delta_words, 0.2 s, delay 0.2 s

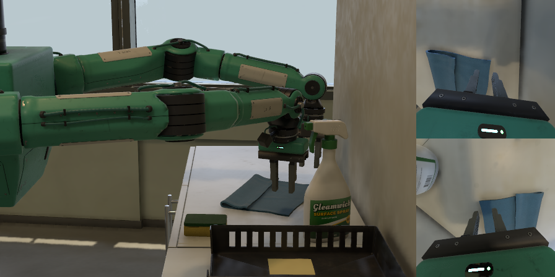R 179 501 1599, 3 100 6, -92 0 39, 30. L 272 502 1818, -3 100 -6, 92 0 -39, 30. Camera 574, 0 23 97, 100 1 0

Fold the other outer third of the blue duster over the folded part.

R right 1 down 51 away 8 tipaway 0 L left 7 down 51 away 2 tipaway 0
